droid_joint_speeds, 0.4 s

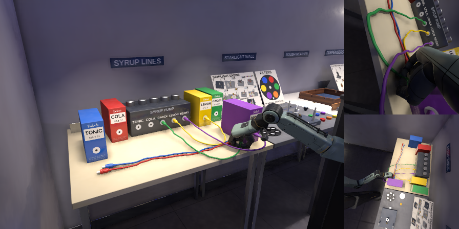R joints 59 -12 128 -17 -77 -10, 232 -377 849, -31 -20 -93, 53 -85 1, 0, tips 21 45 127, 25 66 128, 8 54 76, -13 51 68. Torso joints 647. Base. Camera 1008 295 1364, -46 -82 -33, -87 49 -1

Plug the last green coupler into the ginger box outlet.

[-0.04, 0.08, 0.06, -0.06, -0.15, 0.04, 1.00, 0.000, 0.000, 0.000, 0.000, 0.000, 0.000, 0.000, 0.000, 0.000, 0.000, 0.000, 0.000, 0.000, 0.000, 0.000, 0.000]
